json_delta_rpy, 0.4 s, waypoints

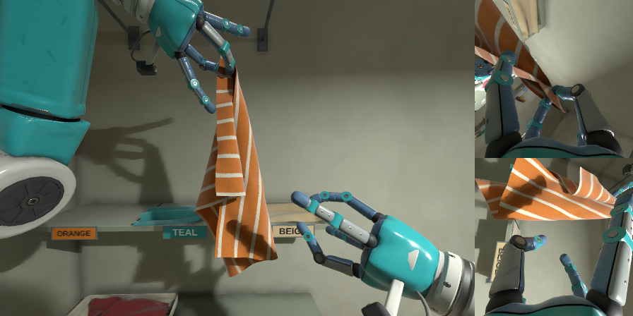R 425 -101 1237, 71 67 21, 23 -51 83, 33, tips 0 -23 123, 96 0 108, 0 23 123, -96 0 109. L 453 37 1483, 60 -69 -41, 78 61 12, 0, tips 0 5 121, 75 0 122, 0 -3 119, -83 0 119. Base. Head 3 2. Camera 166 5 1338, 100 5 -4, 5 -100 0

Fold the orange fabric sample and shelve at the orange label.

{"right": {"position": {"x": -13.4, "y": 9.1, "z": -1.6}, "rotation": {"roll": 3.0, "pitch": -7.9, "yaw": -9.6}, "thumb": {"thumb_x": 0.0, "thumb_y": 0.1, "thumb_z": 0.0}, "index": {"index_x": 0.3, "index_y": 0.0, "index_z": -0.1}, "middle": {"middle_x": 0.0, "middle_y": 0.0, "middle_z": 1.0}, "ring": {"ring_x": 0.1, "ring_y": 0.0, "ring_z": 0.2}}, "left": {"position": {"x": 20.3, "y": -7.1, "z": 1.1}, "rotation": {"roll": -0.1, "pitch": -0.1, "yaw": -0.1}, "thumb": {"thumb_x": 0.0, "thumb_y": -22.2, "thumb_z": -18.4}, "index": {"index_x": 0.1, "index_y": 0.0, "index_z": 0.5}, "middle": {"middle_x": 0.0, "middle_y": 27.6, "middle_z": -26.6}, "ring": {"ring_x": -1.5, "ring_y": 0.0, "ring_z": -1.6}}, "base": {"forward": -0.1, "left": 0.0, "turn_left": 0.0}, "head": {"pan": -0.1, "tilt": 0.1}}
